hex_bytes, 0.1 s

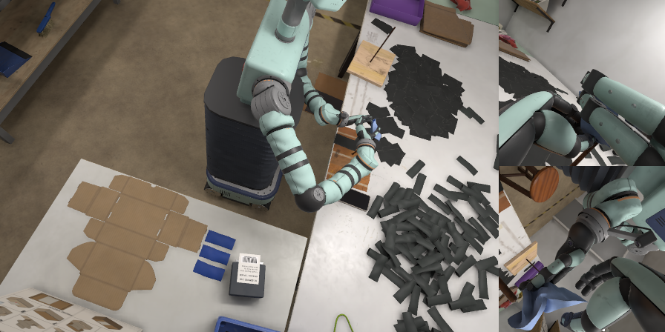R 575 987 648, 79 12 60, -61 0 79, 35, tips 12 15 104, 18 63 105, 3 63 105. L 595 1040 643, 66 14 -74, -75 3 -67, 1, tips 13 -33 103, 18 -46 104, 4 -48 105. Base. Camera 1992, 9 91 41, 100 -10 0

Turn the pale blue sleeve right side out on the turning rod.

800800800800800800AC28068228008007E68008007DF800800800800800800800FF7800800800800800800800800800800800800
